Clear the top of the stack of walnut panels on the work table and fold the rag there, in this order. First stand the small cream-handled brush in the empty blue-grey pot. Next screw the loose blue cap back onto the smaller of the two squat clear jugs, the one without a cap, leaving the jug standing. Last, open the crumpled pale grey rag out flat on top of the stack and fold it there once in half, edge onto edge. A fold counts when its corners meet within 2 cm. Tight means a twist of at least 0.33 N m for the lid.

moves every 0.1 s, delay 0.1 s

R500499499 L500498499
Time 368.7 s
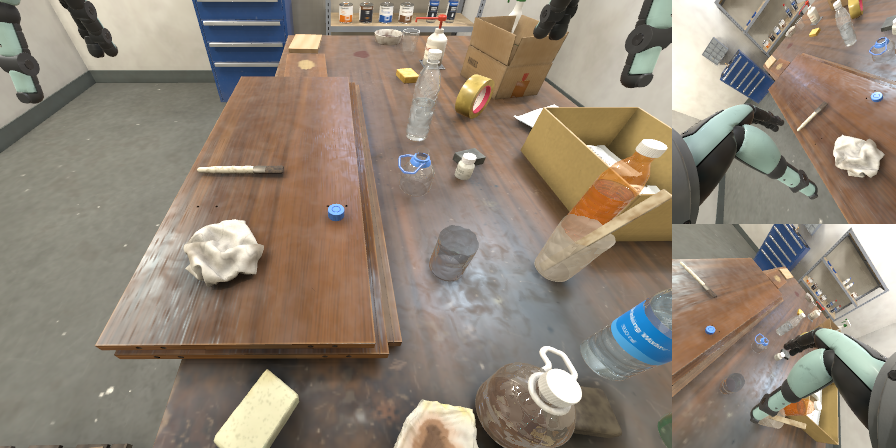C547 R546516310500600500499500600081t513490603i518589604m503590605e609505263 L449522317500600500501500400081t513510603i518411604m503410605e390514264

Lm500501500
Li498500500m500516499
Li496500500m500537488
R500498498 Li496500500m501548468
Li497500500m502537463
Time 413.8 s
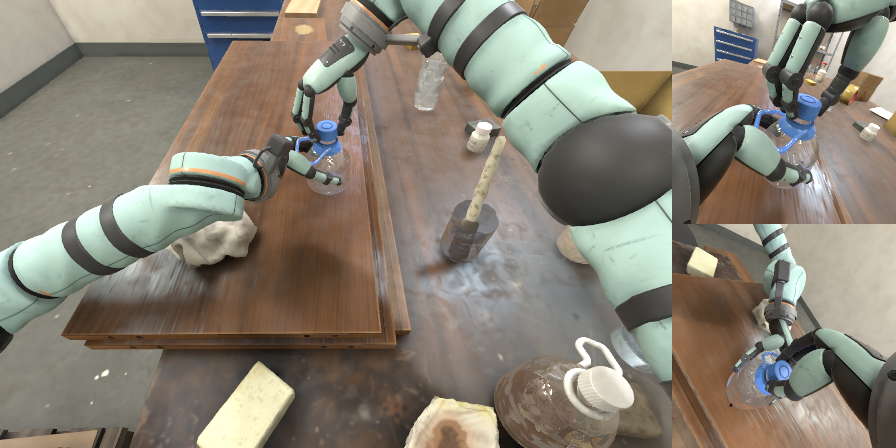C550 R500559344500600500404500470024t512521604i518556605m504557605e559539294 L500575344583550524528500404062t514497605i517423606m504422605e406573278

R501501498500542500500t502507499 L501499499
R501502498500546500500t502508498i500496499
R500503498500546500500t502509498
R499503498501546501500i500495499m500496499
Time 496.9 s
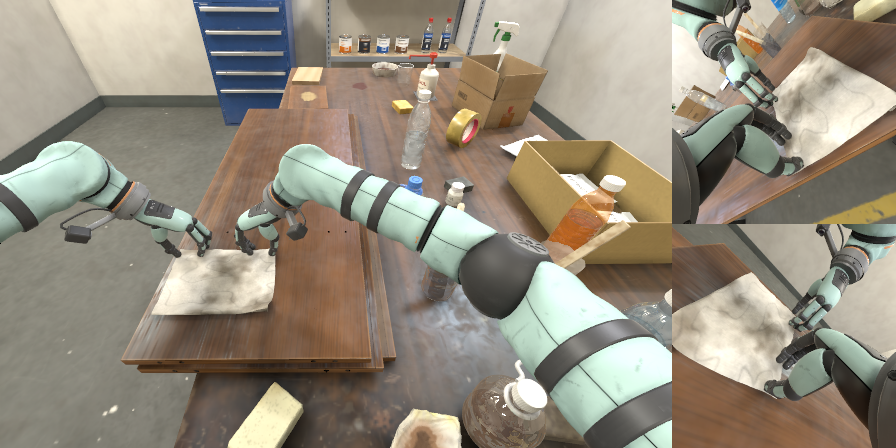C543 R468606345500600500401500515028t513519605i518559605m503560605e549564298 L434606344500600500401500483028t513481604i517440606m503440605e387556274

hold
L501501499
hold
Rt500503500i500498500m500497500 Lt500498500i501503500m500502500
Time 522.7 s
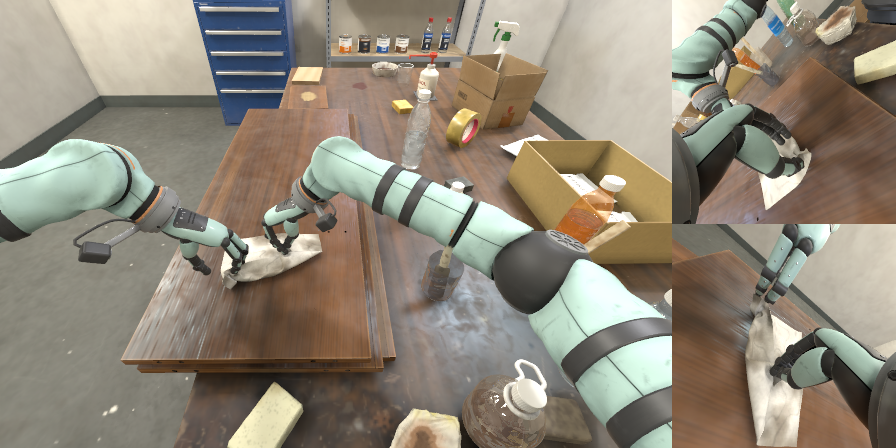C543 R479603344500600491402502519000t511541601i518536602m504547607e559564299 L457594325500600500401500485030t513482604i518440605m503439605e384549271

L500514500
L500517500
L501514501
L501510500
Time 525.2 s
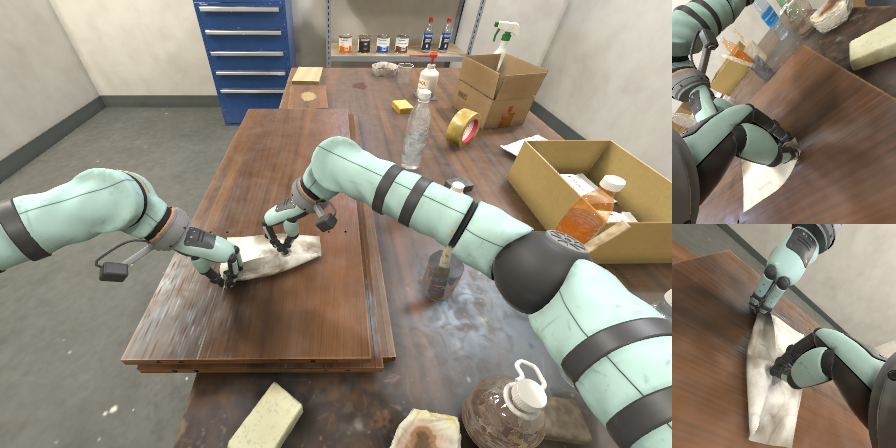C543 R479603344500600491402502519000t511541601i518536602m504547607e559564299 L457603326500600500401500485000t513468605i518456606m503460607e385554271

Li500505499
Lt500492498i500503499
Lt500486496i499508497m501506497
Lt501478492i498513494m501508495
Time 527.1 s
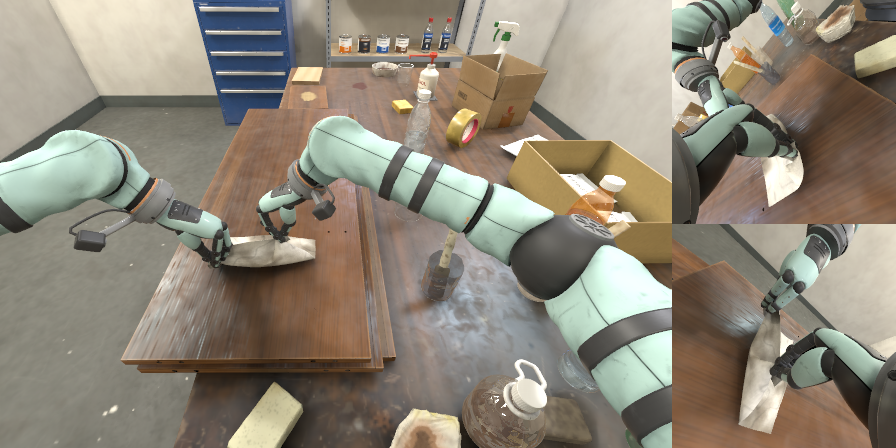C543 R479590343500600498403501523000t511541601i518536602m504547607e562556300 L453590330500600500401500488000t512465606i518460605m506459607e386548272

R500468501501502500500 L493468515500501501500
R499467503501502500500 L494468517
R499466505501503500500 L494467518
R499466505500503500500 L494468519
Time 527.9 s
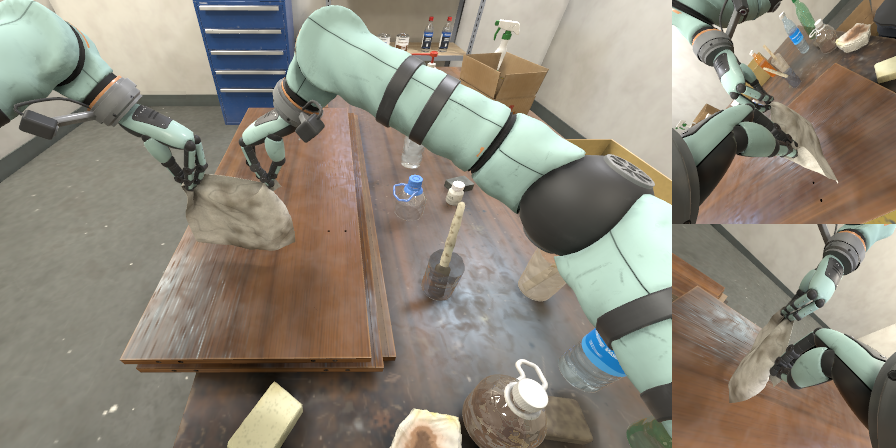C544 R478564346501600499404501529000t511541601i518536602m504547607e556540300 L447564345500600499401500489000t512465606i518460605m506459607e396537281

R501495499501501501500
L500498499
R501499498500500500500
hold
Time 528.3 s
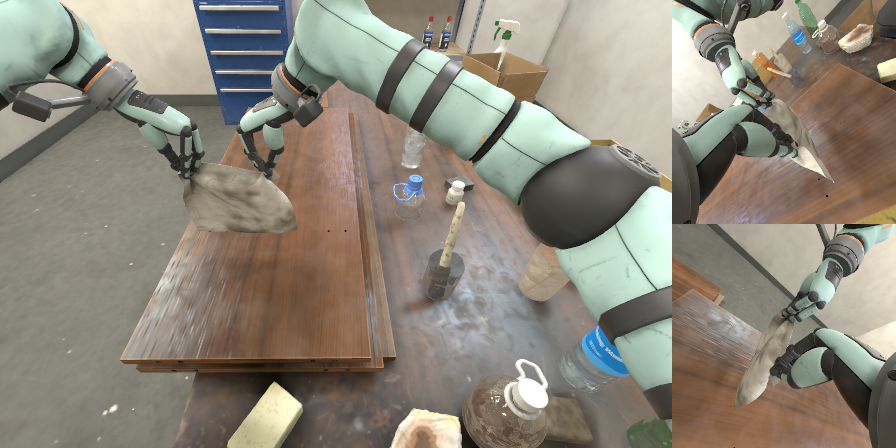C544 R478562347500600500405500530000t511541601i518536602m504547607e556539300 L447562346499600499401499489000t513465606i518460605m506459607e397536281

hold
hold
hold
hold
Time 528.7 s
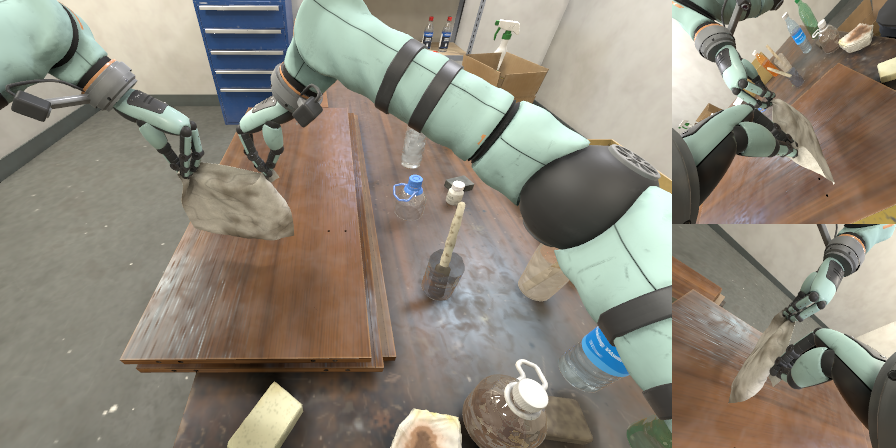C544 R478562347500600500405500530000t511541601i518536602m504547607e556539300 L447562346499600499401499489000t513465606i518460605m506459607e397536281

hold
hold
hold
hold
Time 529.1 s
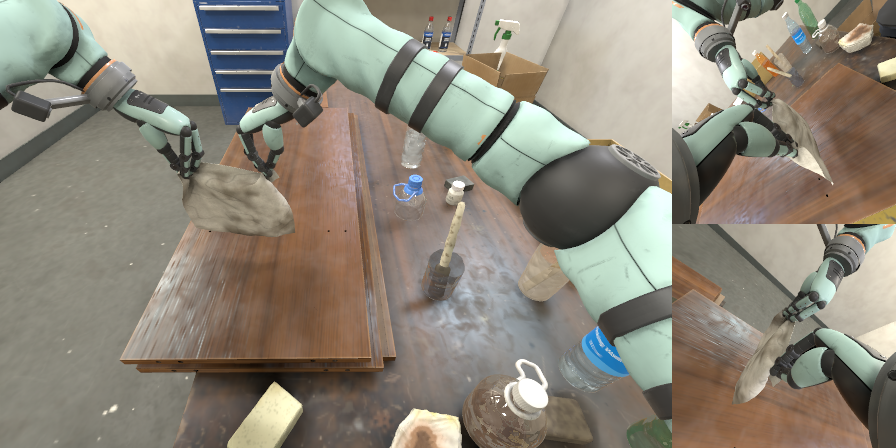C544 R478562347500600500405500530000t511541601i518536602m504547607e556539300 L447562346499600499401499489000t513465606i518460605m506459607e397536281

hold
hold
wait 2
R501505504 L501506504
R500514509500501500500 L500514509500501500500
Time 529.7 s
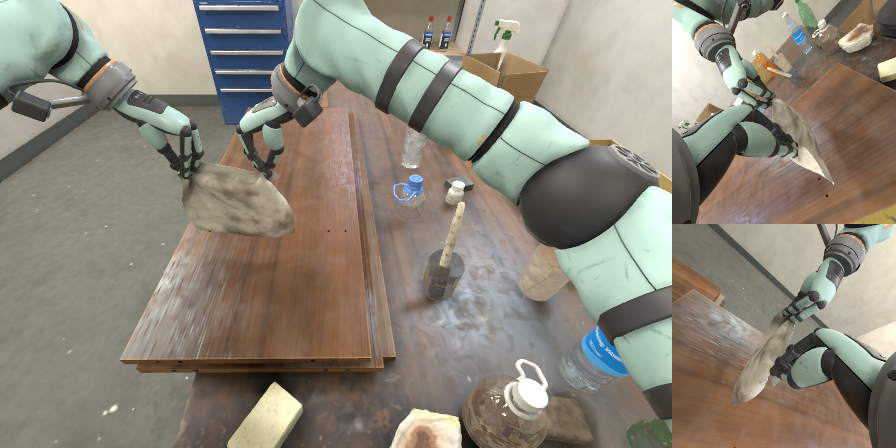C543 R478563348500600500405500530000t511541601i518536602m504547607e555540300 L447563347500600499401499489000t513465606i518460605m506459607e397537282

R499521513500502500500 L499520513501502500500
R499524514501502500500 L498524514501503500500
R499526508502503500500e496513500 L499526509501504500500
R500526501503503500500e504514500 L500526501503506500500
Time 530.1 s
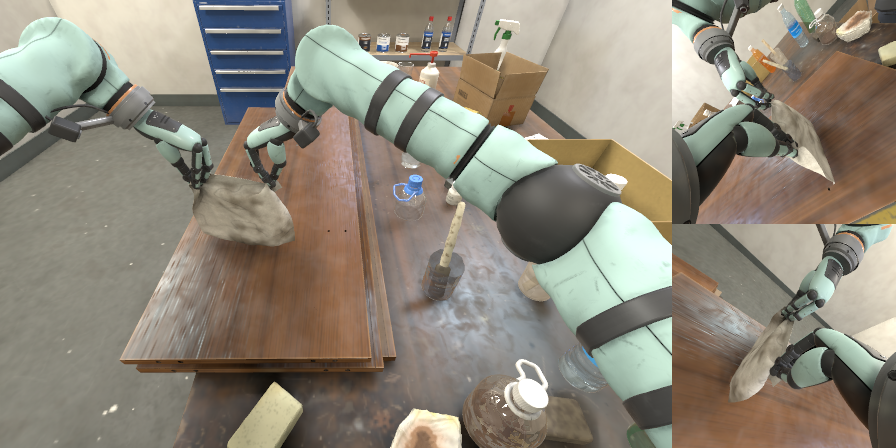C544 R477574353501600500406500533000t511542601i518536602m504547607e553545299 L446574353500600500400500493000t513465606i518460605m506459607e401543285

R501523491504503501500e514515501 L500523490505508501500
R502521482505503501500 L501521481505510501500
R502518477505503500500 L501518477504511501500
R502516475504502500500 L501516476504511501500e488507490
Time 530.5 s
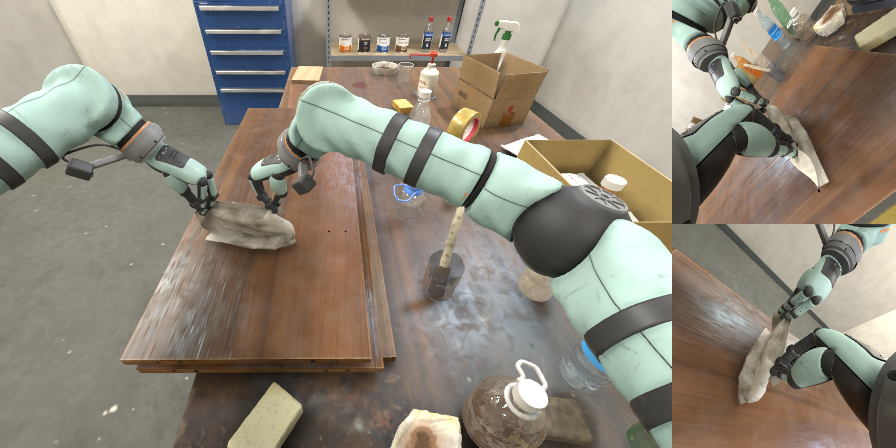C543 R477585348500600507407497537000t511542601i518536602m504547607e561551300 L445585347499600507400499508000t512465606i518460605m506459607e395549282

R502516475504502501500 L501515475504512501500
R502515475504502501500 L501514475504512502500
R502514475503502500500 L502514475503512502500
R502513476503502500500 L502513476503511501500
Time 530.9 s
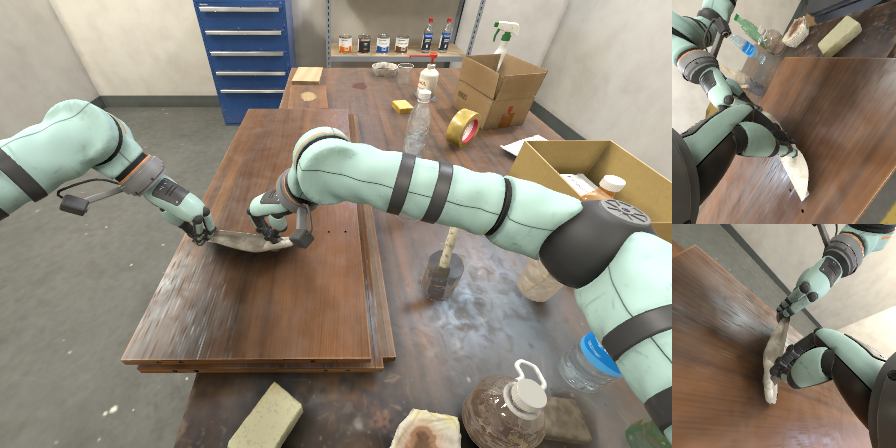C543 R477592337500599514409494540000t511542601i518536602m504547607e568555300 L446593337499599514403495526000t512465606i518460605m506459607e389552276

R502512477503502500500 L501512477503511501500
R501511477503502500500 L500511477503511502500
R501510478503502500500 L501509478502510502500
R501509479503502500500 L501508480502510502500
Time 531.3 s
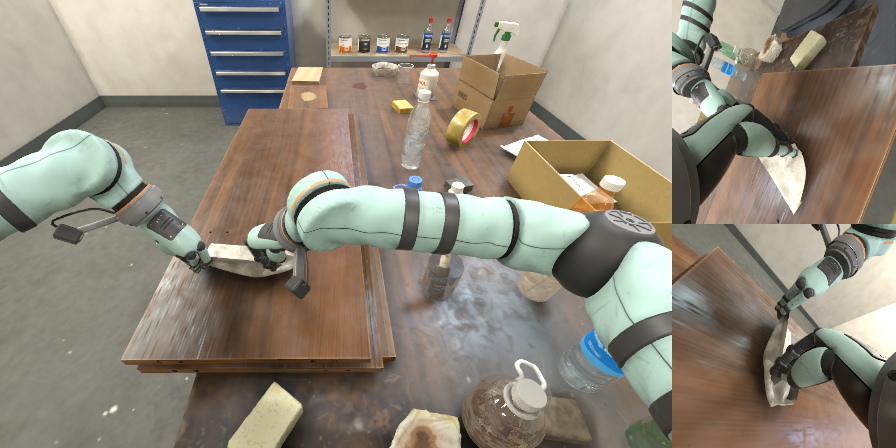C543 R477598328500598519410492543000t511542601i518536602m504547607e571558299 L446598327499598519409491540000t512465606i518460605m506459607e385554271

R502508481503501501500 L502508481503510502500
R501507482503501501500 L501507481503509502500
R501506484502501500500 L501505484502508502500
R501504487501501500500 L501504487501507501500
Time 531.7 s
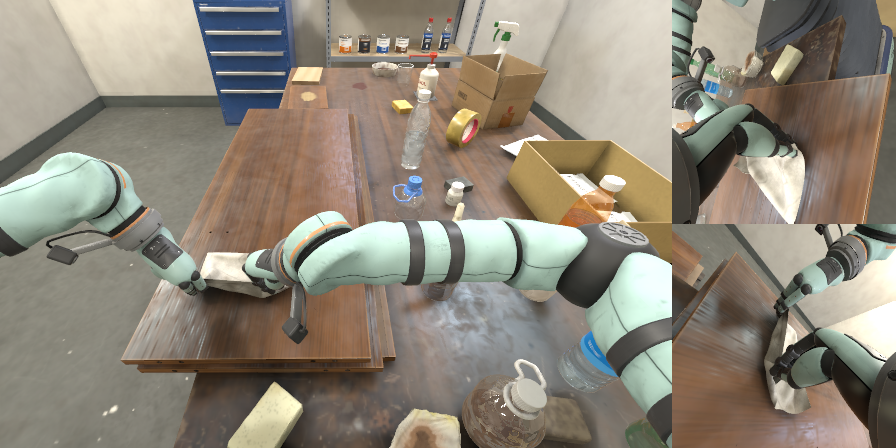C543 R477602320500597523411489544000t511542601i518536602m504547607e572561299 L446602320499597524416487552000t512465606i518460605m506460606e382555268

R501501492 L501501493
R501499497 L501499497
hold
hold
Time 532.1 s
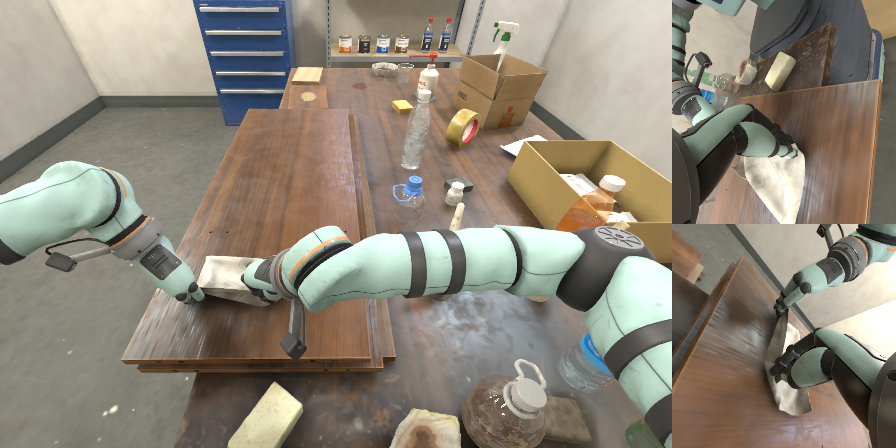C543 R477603319500597524411489545000t511542601i518536602m504547607e572562299 L446603318500597524417486555000t512465606i518460605m506460606e382555267

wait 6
R502499499t504508496i499499499m500491495 L499499499t503479492i498510495m498507496
R504499499t503494501i499510502m499501497 L498499499t501495497i500497500m498497498
R505498499t502481503i500520503m499512499 L498498499t501513500i500485501m498485500
R504498499t502476504i500520503m499514499 L498498499t501514499i500483501m499483499
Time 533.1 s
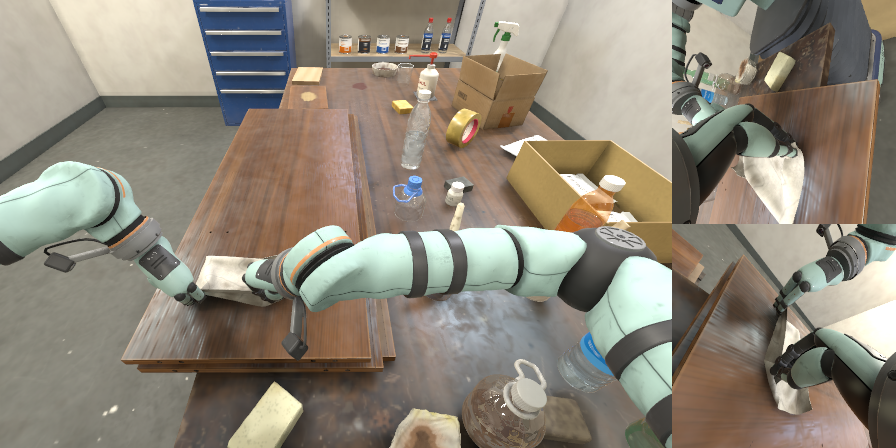C543 R478603319500597524411489545000t511541601i518540603m504548606e573562298 L445603318500597524417486555000t512464605i519457605m504457606e381555267

R504499499t503474504i501518503m500513499 L497498499t501520498i499481499m499486499
R504499499t501488501i499509501m500505499 L497498499t500511499i499490499m499490499
R504498499t500496500 L498499499m500495500
R504498499 L498499499
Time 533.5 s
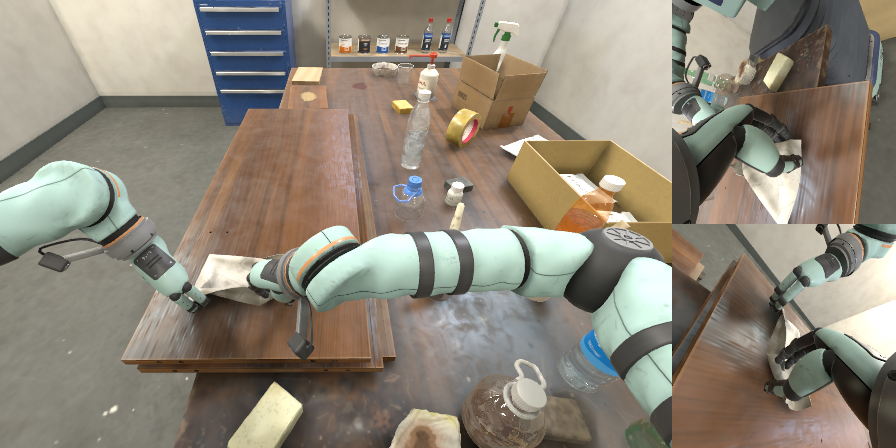C543 R479603319500597524411489545030t513517605i518559606m503561605e575562298 L443603318500597524417486555030t513482604i518439605m503440605e381555266

R504498499 L498498499i500501500
R504497499 L498497499
R503493499 L499492499t500499500
R502488499 L500487499
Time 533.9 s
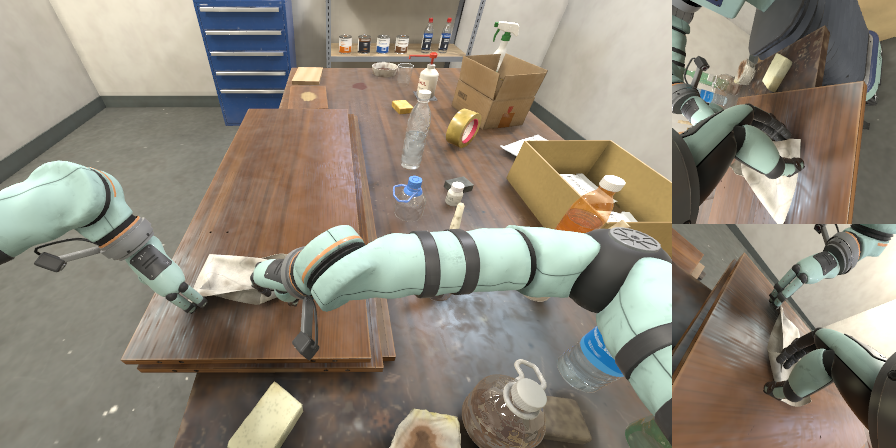C543 R481602319500597524411489545030t513518605i517560606m503561605e576561298 L442602318500597524417486555031t513483604i518440605m504439605e380554265

R501484499 L501483499
R501482499 L501483499
R501488499 L501488499
hold
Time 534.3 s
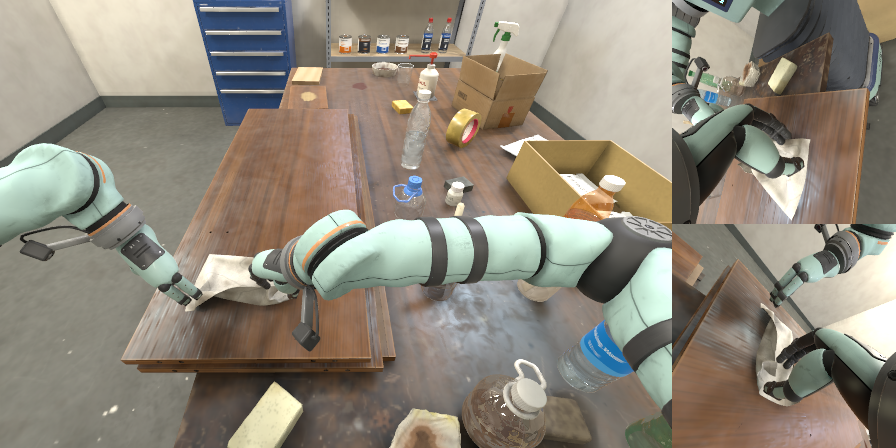C543 R481596319500597524411489545030t513518605i517560606m503561605e576557299 L442596318500597524417486555030t513482604i518440605m504439605e380551265

R501498499
hold
hold
hold
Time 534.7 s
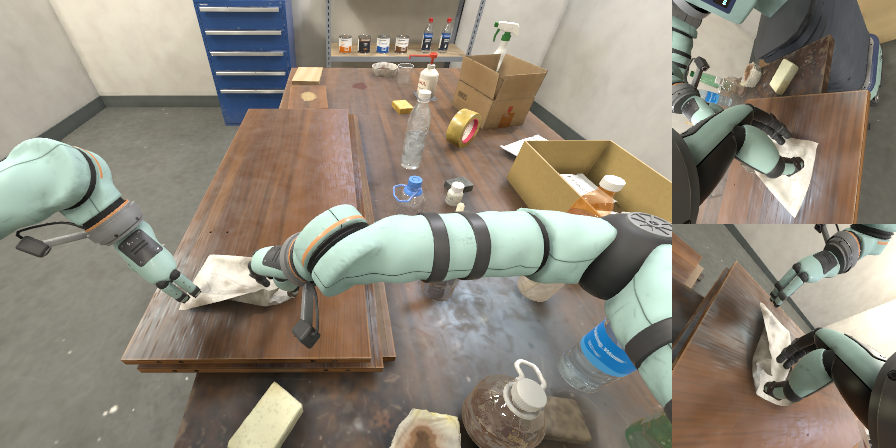C543 R481596319500597523411489545030t513518605i517560606m503561605e576557299 L442596318500597524417486555030t513482604i518440605m504439605e380551265

hold
hold
hold
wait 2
R500498497499505500500t500501500m500499500 L501498499498492499500t500499500m500501500
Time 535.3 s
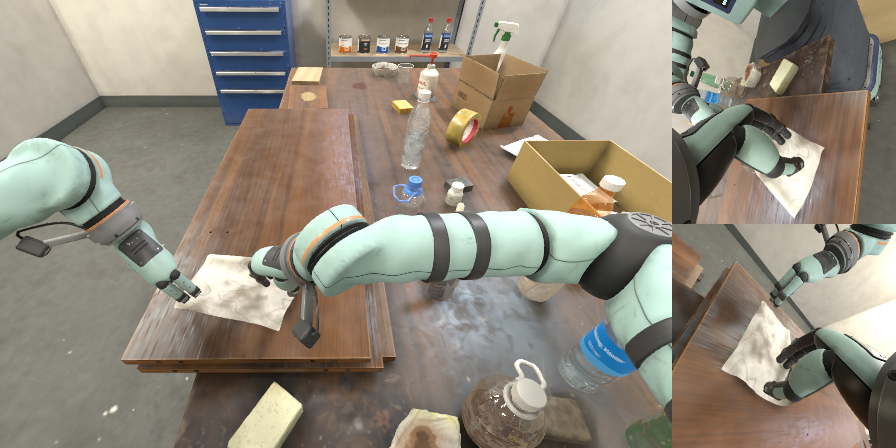C543 R481596319500597523411489545030t513518605i517560606m503561605e576557299 L442596318500597524417486555030t513482604i518440605m504439605e380551265

R499497496496510501500 L501497500496483498500t500497500i500501500
R498496494494514502500 L500496501495476498500t500492499i500504500m500503499e496494494
R498496493493517502500t500501500 L501496502494472497500t500499500i500500501m500501500e495492492
R499497493492518502500i500499500 L501495502493470496500t500502500
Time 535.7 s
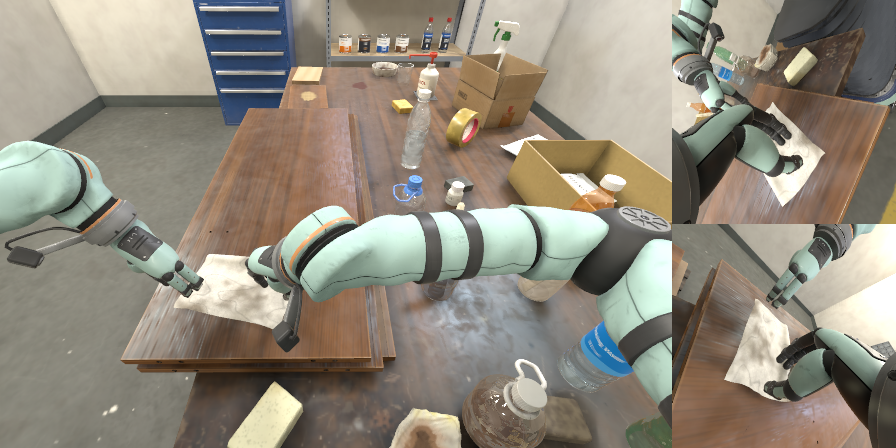C543 R480595316502599515423492563029t513518605i517560606m503560605e572555299 L442595319496599515403493524023t513477604i518442605m504441605e378548262

R499497493493519502500 L501495501493469496500
R499497493494519502500 L500496501494469496500
R499497494494519502500 L500497501495469496500
R499498495495520501500 L501498501496469497500
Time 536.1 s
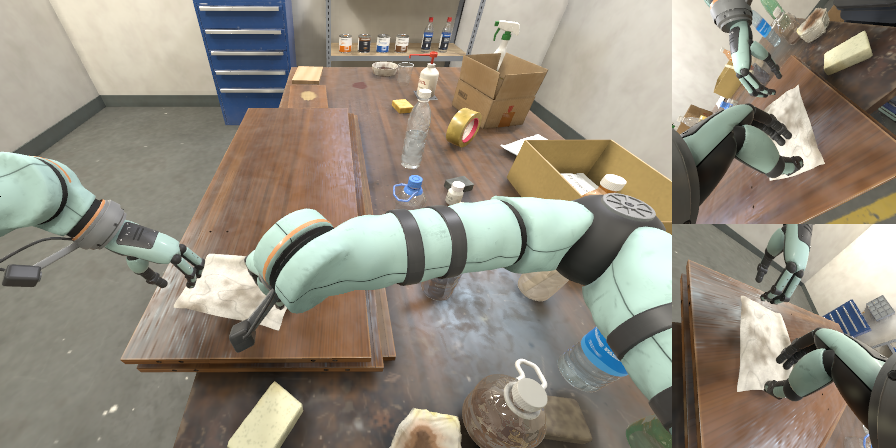C543 R479594313501600504445497583028t513519605i517559606m503560605e567551300 L442594319498600503403499476028t513481604i518440606m504441605e376545257

R500499496497520501500 L501499500497469498500
R500500497498520501500 L501500500498469498500
R500501498499520500500 L501501499500469499500
R501501499500520500500 L501502499500468500500
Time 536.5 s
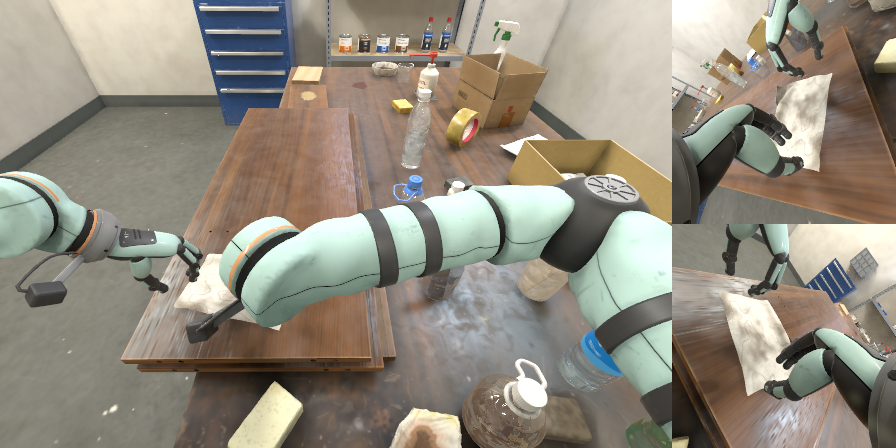C543 R479595313500600500473500596028t513519605i517559606m503560605e559546301 L442595320500600500425500434028t513481604i518440606m504441605e374541252

R501501498500519500500 L501502499500469500500
R501501499500517500500 L501502499501474500500
R501500499500513500500 L501501499501480500500
R501499499500507500500 L501499499500488500500
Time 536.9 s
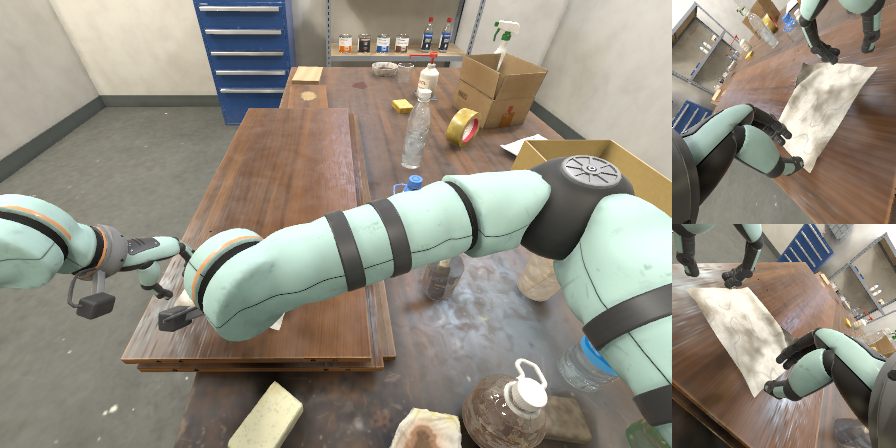C543 R479596313500600500499500600028t513519605i517559606m503560605e553541300 L442596320500600500457500410028t513481604i518440606m504441605e374541253

hold
hold
hold
R500506499 L500506499
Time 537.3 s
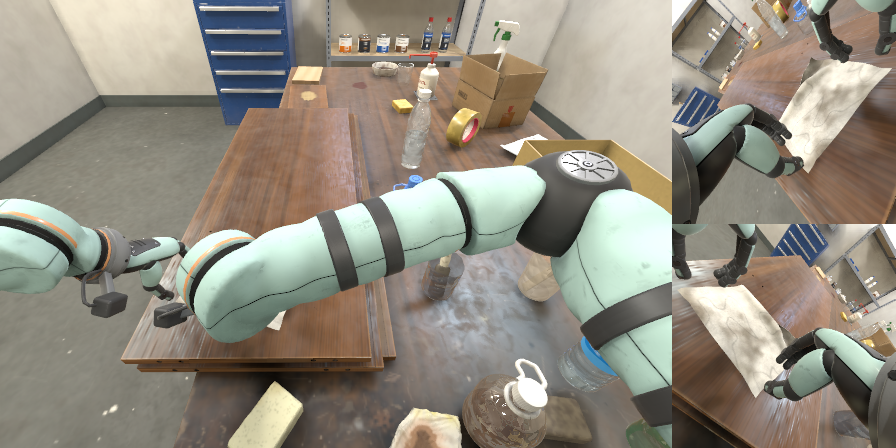C543 R479596312500600499501501600028t513519605i517559606m503560605e552541300 L442596320500600500460500408028t513481604i518440606m504441605e375541253

R499513498 L499513499
R500516498 L499515499
R500515499 L500515499
R500512499 L501512499
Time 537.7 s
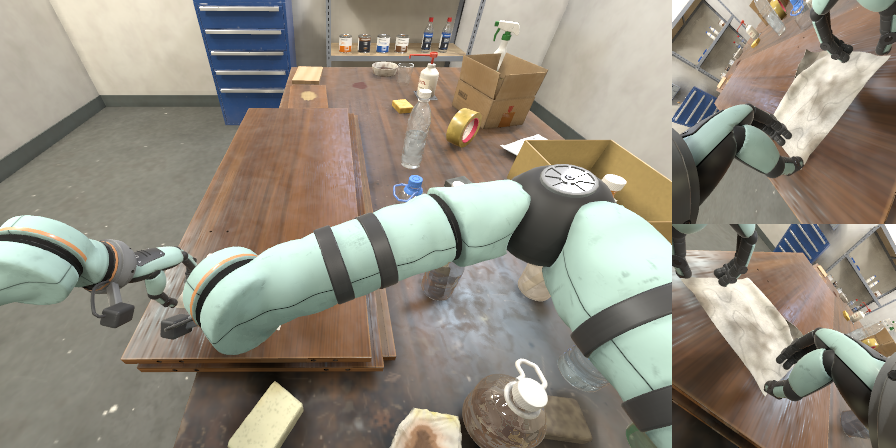C543 R478603312500600499501501600028t513519605i517559606m503560605e551545300 L441603320500600499460500408028t513481604i518440606m504441605e374544254

R501508498 L501508499
L501504499
R501500499
hold
